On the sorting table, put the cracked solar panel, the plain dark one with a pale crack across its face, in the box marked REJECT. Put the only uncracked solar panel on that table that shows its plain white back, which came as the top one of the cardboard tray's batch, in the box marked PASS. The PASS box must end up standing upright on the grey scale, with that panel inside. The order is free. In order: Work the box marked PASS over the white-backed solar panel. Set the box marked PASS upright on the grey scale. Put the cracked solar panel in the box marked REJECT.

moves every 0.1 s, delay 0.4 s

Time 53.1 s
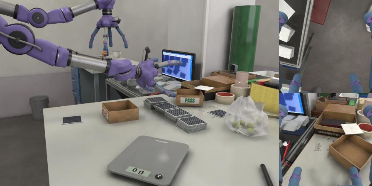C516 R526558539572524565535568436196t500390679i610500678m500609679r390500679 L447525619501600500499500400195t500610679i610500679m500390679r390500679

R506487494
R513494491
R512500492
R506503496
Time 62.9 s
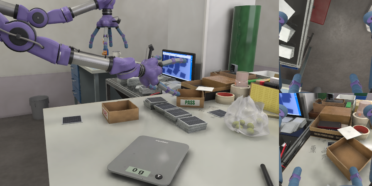C516 R530555534572523565535569437196t500390679i610500678m500610679r390500679 L447525619501600500499500400195t500610679i610500679m500390679r390500679

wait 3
R500501500
hold
R500501500
hold
hold
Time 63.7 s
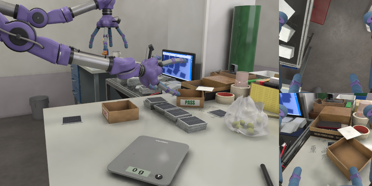C516 R530555534572523565535569437196t500390679i610500678m500610679r390500679 L447525619501600500499500400195t500610679i610500679m500390679r390500679

hold
R500502500
R500503500
hold
R499501500
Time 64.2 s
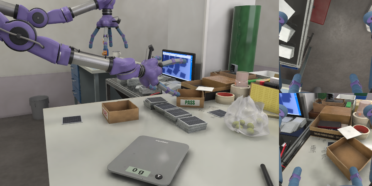C516 R530556534572523565535569437196t500390679i610500678m500610679r390500679 L447525619501600500499500400195t500610679i610500679m500390679r390500679

hold
hold
hold
hold
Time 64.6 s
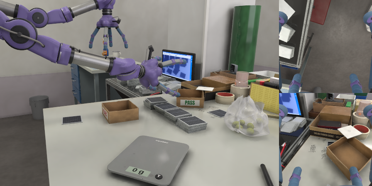C516 R530556534572523565536569437196t500390679i610500678m500610679r390500679 L447525619501600500499500400195t500610679i610500679m500390679r390500679

Rm499501499
R499500499
R497500498m499502499
R497500497
R497501498
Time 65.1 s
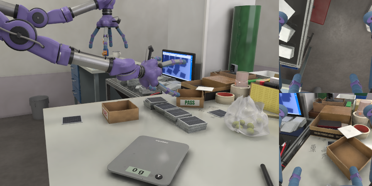C516 R530556534572523565536569437196t500390679i610500678m501609679r390500679 L447525619501600500499500400195t500610679i610500679m500390679r390500679

R498501499
R498501499
hold
R500500500m498502499
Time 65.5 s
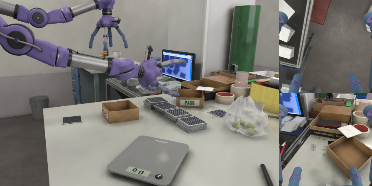C516 R529556533572523565536569437196t500390679i610500678m500610679r390500679 L447525619501600500499500400195t500610679i610500679m500390679r390500679

hold
hold
R499500499m498502500
R498500498
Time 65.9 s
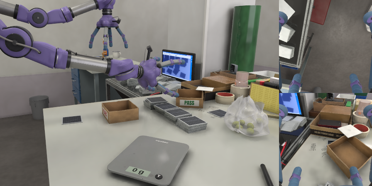C516 R529556533572523566536568437196t500390679i610500678m501609679r390500679 L447525619501600500499500400195t500610679i610500679m500390679r390500679

R497501498m498502500
R497501498
R497501498
R498500498
hold
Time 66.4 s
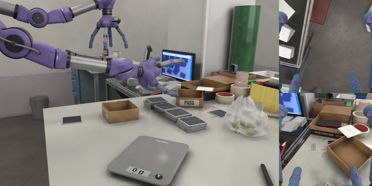C516 R528556532572523566536569437196t500390679i610500678m500610679r390500679 L447525619501600500499500400195t500610679i610500679m500390679r390500679

R500500499
Rm498502498
hold
Rm498503498
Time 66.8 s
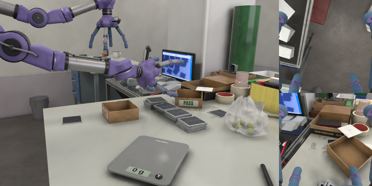C516 R527556532572523566536568436196t500390679i610500678m500609680r390500679 L447525619501600500499500400195t500610679i610500679m500390679r390500679

hold
hold
hold
hold
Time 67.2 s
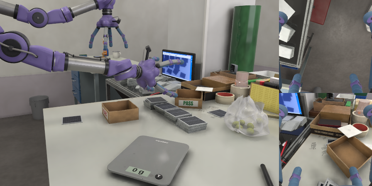C516 R527556531572523566536569437196t500390679i610500678m500609679r390500679 L447525619501600500499500400195t500610679i610500679m500390679r390500679

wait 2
R500499501
Rm499503499
R500498501m500503500
R500496500m500502500
R499495499
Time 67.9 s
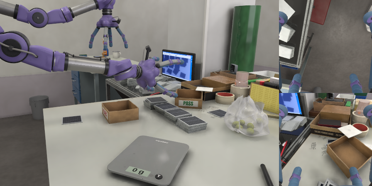C516 R527556531572523566536569437196t500390679i610500678m499610678r390500679 L447525619501600500499500400195t500610679i610500679m500390679r390500679

R496496498m501498500
R491498496m501497501
R487499495
R487500495
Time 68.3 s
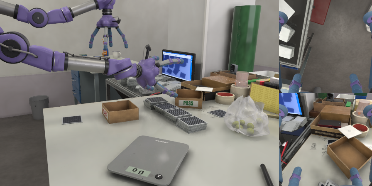C516 R527555532572523566536569437196t500390679i610500678m499613678r390500679 L447525619501600500499500400195t500610679i610500679m500390679r390500679

R492501497
R497500499
hold
hold
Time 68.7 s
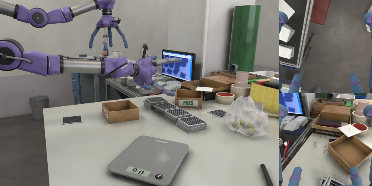C516 R523554530572524565535569436196t500390679i610500678m500610679r390500679 L447525619501600500499500400195t500610679i610500679m500390679r390500679

hold
R501506500
R503512500
R504511501
R504507502
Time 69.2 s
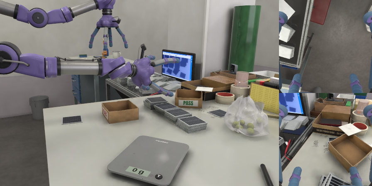C516 R522554529572523565535569437196t500390679i610500678m500610679r390500679 L447525619501600500499500400195t500610679i610500679m500390679r390500679

R504502502
R505499502
R506498502
R506498503
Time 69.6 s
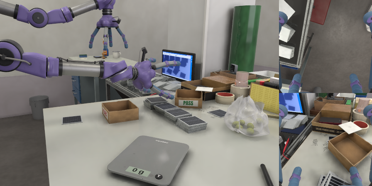C516 R523558529572523566536569437196t500390679i610500678m500610679r390500679 L447525619501600500499500400195t500610679i610500679m500390679r390500679

R506498503
R505500503
R505499503
R504500503
